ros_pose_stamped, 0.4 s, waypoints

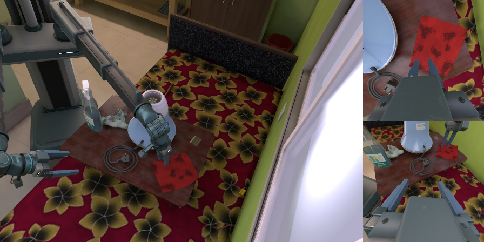R 841 124 372, -24 75 -62, 96 30 -1, 80. L 866 476 284, -4 15 -99, 89 45 3, 24. Camera 1436 264 1245, -60 28 -75, 31 94 10
right_pose: {position: {x: 0.8414, y: 0.1238, z: 0.3715}, orientation: {x: -0.536, y: -0.723, z: -0.256, w: 0.353}}
right_gripper: {position: 0.0800}
left_pose: {position: {x: 0.8665, y: 0.4759, z: 0.2836}, orientation: {x: -0.523, y: -0.848, z: -0.054, w: 0.058}}
left_gripper: {position: 0.0242}

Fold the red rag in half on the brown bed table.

right_pose: {position: {x: 0.8414, y: 0.1238, z: 0.3716}, orientation: {x: -0.535, y: -0.723, z: -0.256, w: 0.354}}
left_pose: {position: {x: 0.8485, y: 0.4527, z: 0.2818}, orientation: {x: -0.177, y: -0.982, z: -0.012, w: 0.059}}
